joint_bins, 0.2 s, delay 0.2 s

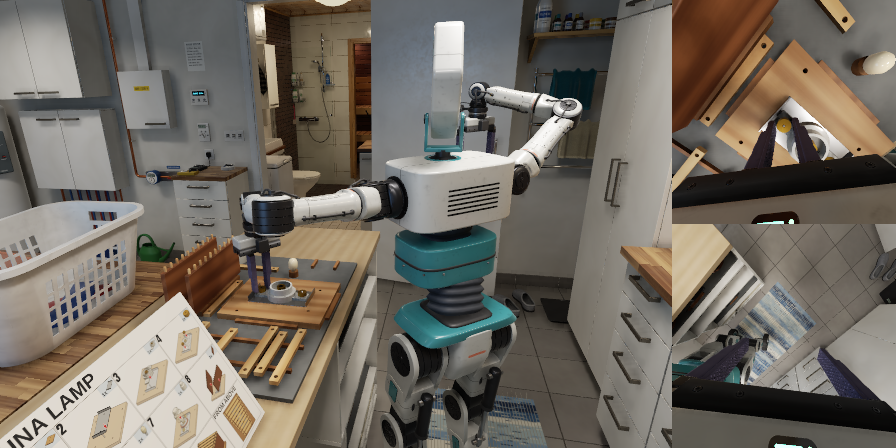R joints -7 122 33 104 -52 102 -150, 350 -369 319, 0 0 -100, 0 -100 0, 128. L joints 70 114 -79 122 -87 80 -159, 246 507 62, 0 0 -100, 21 -98 0, 30. Torso joints 408. Base. Camera -895 761 647, 86 -38 -33, -42 -91 -3

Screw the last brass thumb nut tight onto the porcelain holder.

128 128 128 128 128 128 128 255 128 128 128 128 128 129 216 60 128 128 128 128
